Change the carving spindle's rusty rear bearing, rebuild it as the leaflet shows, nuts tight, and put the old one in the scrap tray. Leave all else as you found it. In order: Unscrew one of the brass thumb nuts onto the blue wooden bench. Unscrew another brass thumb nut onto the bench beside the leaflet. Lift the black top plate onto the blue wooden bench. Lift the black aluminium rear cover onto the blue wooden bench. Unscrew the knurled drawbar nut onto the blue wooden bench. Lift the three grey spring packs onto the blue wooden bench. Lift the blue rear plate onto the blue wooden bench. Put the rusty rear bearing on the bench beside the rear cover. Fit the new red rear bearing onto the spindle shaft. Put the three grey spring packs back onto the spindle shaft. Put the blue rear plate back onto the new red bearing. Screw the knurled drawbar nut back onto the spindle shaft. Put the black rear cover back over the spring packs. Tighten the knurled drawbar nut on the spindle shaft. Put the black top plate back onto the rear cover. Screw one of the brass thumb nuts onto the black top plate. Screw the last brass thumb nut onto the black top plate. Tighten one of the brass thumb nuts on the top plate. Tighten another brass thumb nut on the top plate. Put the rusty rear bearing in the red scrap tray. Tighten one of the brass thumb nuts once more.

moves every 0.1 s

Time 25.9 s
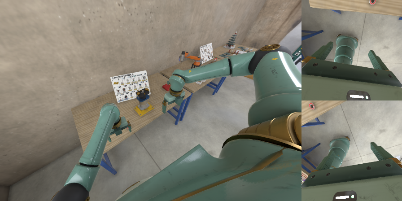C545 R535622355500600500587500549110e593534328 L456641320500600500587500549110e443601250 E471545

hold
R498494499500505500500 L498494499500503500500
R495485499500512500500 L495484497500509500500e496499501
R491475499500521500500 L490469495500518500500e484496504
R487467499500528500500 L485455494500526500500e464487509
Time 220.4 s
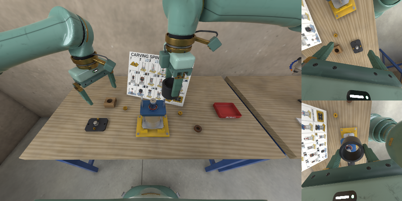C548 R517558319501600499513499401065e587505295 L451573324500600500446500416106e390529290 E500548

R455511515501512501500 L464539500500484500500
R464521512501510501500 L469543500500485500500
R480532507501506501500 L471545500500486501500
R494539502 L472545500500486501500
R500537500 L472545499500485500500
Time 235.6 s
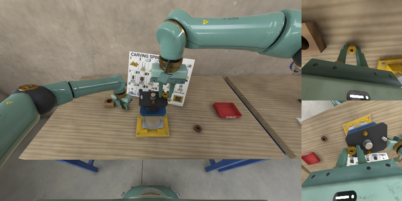C547 R516573324500600500400500509027e584515300 L459634354500600500593500464027e414555302 E500548

R500502499500557500500
R500502499499557500500
R500501499499556500500
R500501499500556500500
R499501499500557500500
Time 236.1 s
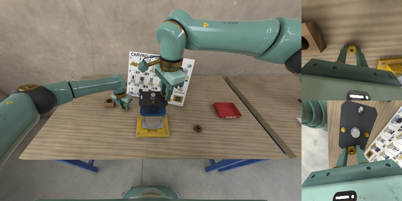C548 R517573324500600501468499595027e585519301 L459634354500600500593500464027e414555302 E500548

R499500500499557500500
R499500500499556500500
R499500500500556500500
R499500500500553500500
R499500500500534500500
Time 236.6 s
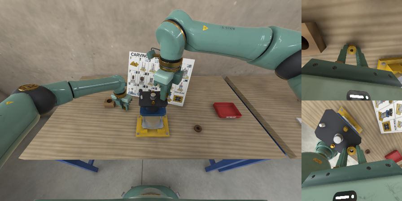C547 R516573323500600500561499579027e585524303 L459634354500600500593500464027e414555302 E500548

R499499500500512500500
hold
hold
R499500500500500500510
R499500500500496501500
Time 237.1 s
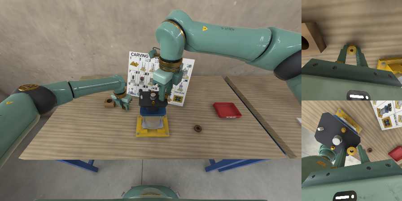C548 R516574324500600500564499577037e585525303 L459634354500600500593500464027e414555302 E500548

R500499500500477501500
R501499500500456500500
R500499499500447500500
R499500499500444500500
R500500500500444500500
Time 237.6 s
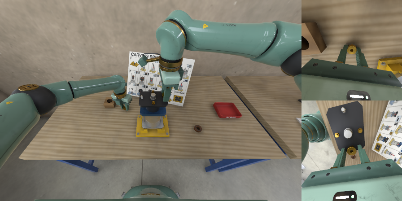C548 R516574324500600500484500599037e585521302 L459634354500600500593500464027e414555302 E500548

R500500500500444500500
R500499499500444500500
R500499499500444500500
R500499499500445500500
R500500500500445501500
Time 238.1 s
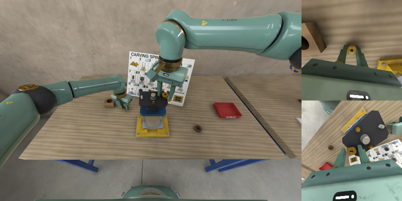C548 R516574324500600500407500536037e584517301 L459634354500600500593500464027e414555302 E500548

R500500500500444501500
R501500500501444500500
R500500499501444500500
R500499499500444500500
R500499499500444500500
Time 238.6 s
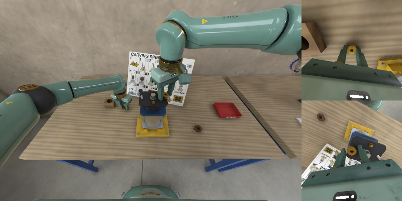C548 R516574324500600500422500437037e584513300 L459634354500600500593500464027e414555302 E500548

R500499500500444501500
R500500500500444500500
R500500500500444500500
R500500499500444500500
R500499499500444500500
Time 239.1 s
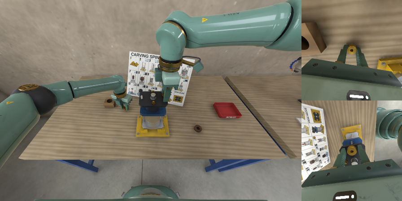C548 R516574323500600500516500401037e583510299 L459634354500600500593500464027e414555302 E500548

R500499499500445500500
R500500500500445500500
R500500500499444500500
R500500500499445500500
R500500499500445500500
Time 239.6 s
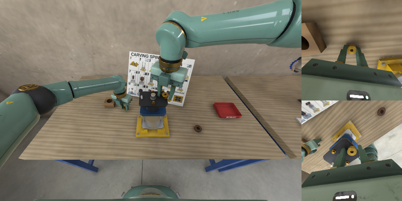C548 R516574324500600500589500454037e583509298 L459634354500600500593500464027e414555302 E500548

R500499499500444500500
R500499499500444500500
R500499500500448500500
R501500500500468500500
R501500500500488500463
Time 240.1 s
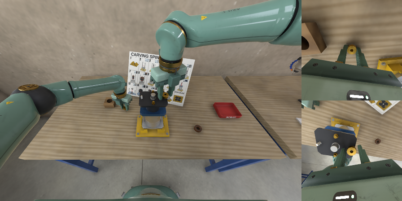C548 R517574324500600500590500543037e582507298 L459634354500600500593500464027e414555302 E500548

hold
R500499499500504500500
R501499500500523500500
R501500500500544500500
R501500500500555500500
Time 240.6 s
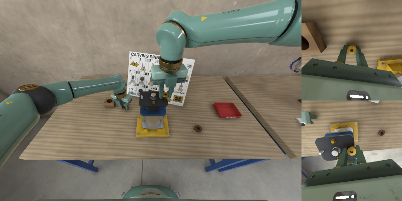C547 R517574324500600500600500502025e583508298 L459634354500600500593500464027e414555302 E500548

R501500500500557500500
R501500500500556500500
R501500500500557500500
R501500500500557500500
R501500500500557499500
